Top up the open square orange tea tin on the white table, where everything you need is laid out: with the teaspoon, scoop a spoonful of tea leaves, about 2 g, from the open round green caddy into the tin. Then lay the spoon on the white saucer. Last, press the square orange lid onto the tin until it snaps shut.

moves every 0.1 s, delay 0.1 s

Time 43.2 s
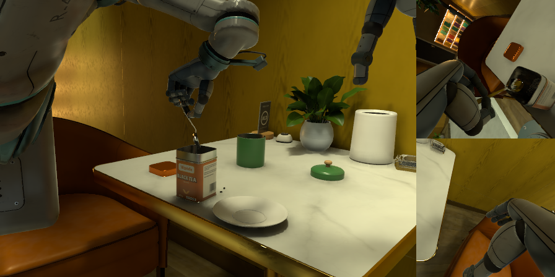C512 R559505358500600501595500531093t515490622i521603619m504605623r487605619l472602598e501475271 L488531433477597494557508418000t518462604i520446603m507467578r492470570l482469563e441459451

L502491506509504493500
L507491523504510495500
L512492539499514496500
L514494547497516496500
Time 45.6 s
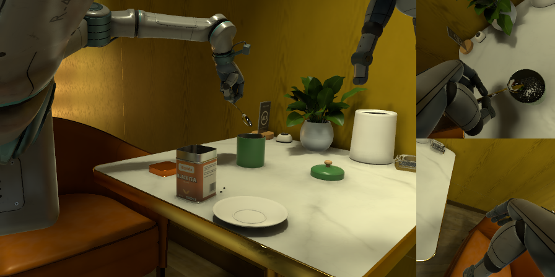C512 R559505358500600501595499531093t515490622i521603619m504605623r487605619l472602598e501475271 L518534520489599487451483414000t518462604i520446603m507467574r492471567l482469560e428481474

Li500502499r500500502l501500503
hold
L500500500500498501500
L500501500500497503500
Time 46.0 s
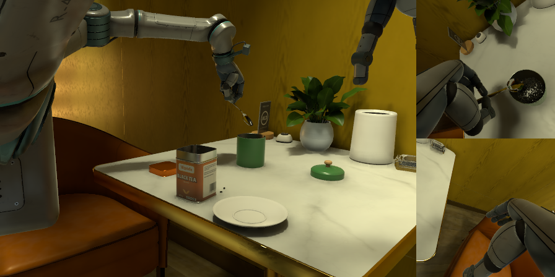C512 R559505358500600501595499531093t515490622i521603619m504605623r487605619l472602598e501475271 L518534520489599487452483414000t518462604i520446603m507467577r492471570l483469562e429481474

L503504499503499506500
L506508499507502510500
L507510499509504513500
L508512500510505514500
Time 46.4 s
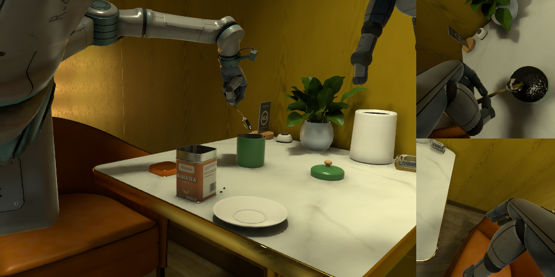C512 R559505358500600501595499531093t515490622i521603619m504605623r487605619l472602598e501475271 L519537520475597496453484413000t518462604i520446603m507467577r492471570l483469562e437480470

L508512500510505514500
L508513499510505515500
L508515497510503514500
L508518495510501512500
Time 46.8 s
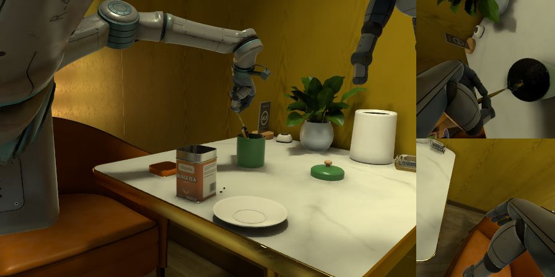C512 R559505358500600501595499531093t515490622i521603619m504605623r487605619l472602598e501475271 L522542520455589511451486414000t518462604i520446603m507467577r492471570l483469562e450483464

L507520494509500511500
L506520495508500509500
L504518496506499505500
L501515499503500502500
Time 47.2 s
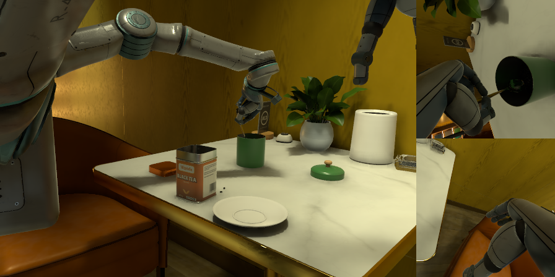C512 R560505358500600501595500531093t515490622i521603619m504605623r487605619l472602598e501475271 L524550518444580521453489412000t518462604i520446604m507467577r492471570l483469562e459489458

L500514500500500500500
L501512500498500498500
L502510499494501494500
L503507498491502491500
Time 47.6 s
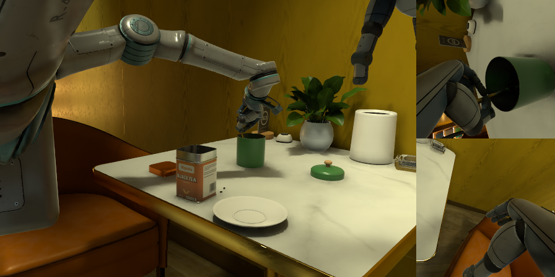C512 R560505358500600501595500531093t515490622i521603619m504605623r487605619l472602598e501475271 L525556518447583518452488413000t518462604i520446604m507467577r492471570l483469562e458491460

L502504499489502489500
L502503499489502488500
L503504499489502488500
L503505499489502488500
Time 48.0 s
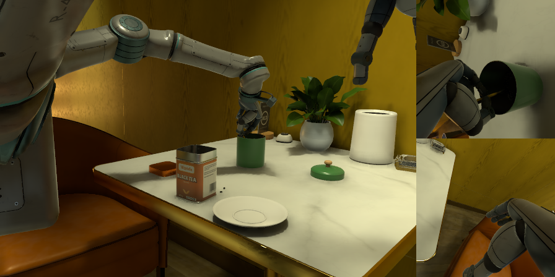C512 R559505358500600501595499531093t515490622i521603619m504605623r487605619l472602598e501475271 L527558517462592505447483417000t518462604i519446604m507467577r492471570l483469562e450490466

L502504499489501488500
L501503499490500488500
L498500500491497488500
L494498500492494489500
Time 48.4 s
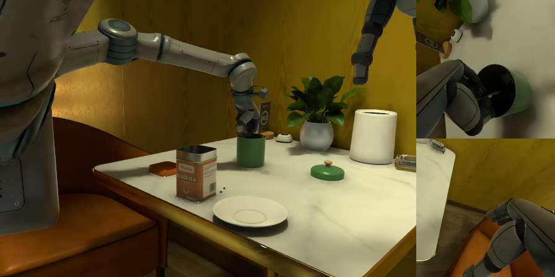C512 R559505358500600501595499531093t515490622i521603619m504605623r487605619l472602598e501475271 L528560516480597491444481419000t518462604i519446604m507467577r492471570l483469562e442492472

L493496501493491489500
L492495500494490489500
L492495499495489489500t501496498i501503498
L492495500495488489500
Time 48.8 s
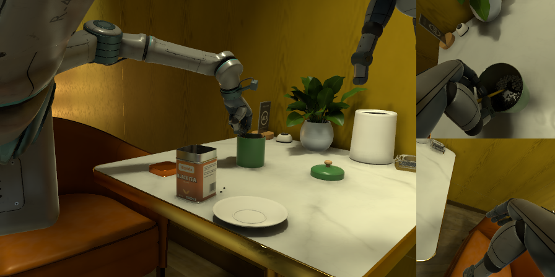C512 R559505358500600501595499531093t515490622i521603619m504605623r487605619l472602598e501475271 L525558516498598481453483413000t518462604i520446604m507467577r492471570l483469562e431491476

L492495500495489488500
L492496499496490488500t500496497
L492497499496490487500
L492498499496491486500
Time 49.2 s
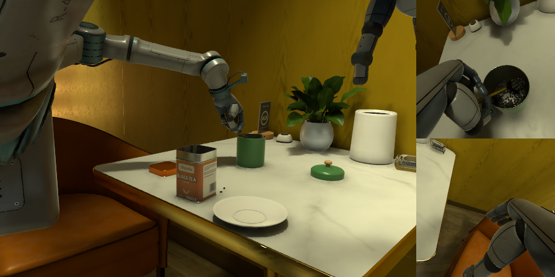C512 R559505358500600501595499531093t515490622i521603619m504605623r487605619l472602598e501475271 L522556515520595476465485408000t518462604i520446604m507467577r492471570l483469562e420493479

L492498498496492485500m500500501
L493498498497492485500
L493497498497492485500
L493495498498493484500
